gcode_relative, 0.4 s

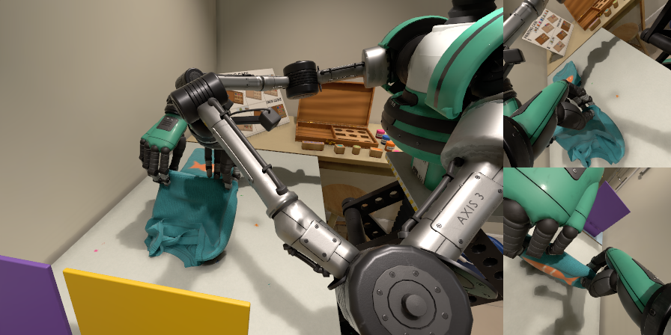R 584 137 139, 8 6 -100, 10 99 7, 3, tips 16 42 122, 19 60 126, 4 59 125, -13 53 122, -28 55 109. L 444 143 153, -1 3 -100, -4 100 3, 2, tips 17 -41 123, 26 -58 125, 5 -58 126, -13 -52 122, -28 -53 109. Base. Camera 307 592 438, 17 -87 -47, -98 -22 5

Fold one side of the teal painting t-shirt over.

T1 G91 G1 X11.6 Y-7.3 Z67.5 A-1.9 B-1.5 C0.0 S0.0
T2 G91 G1 X12.4 Y-13.0 Z66.9 A-1.0 B-0.2 C1.0 S0.0
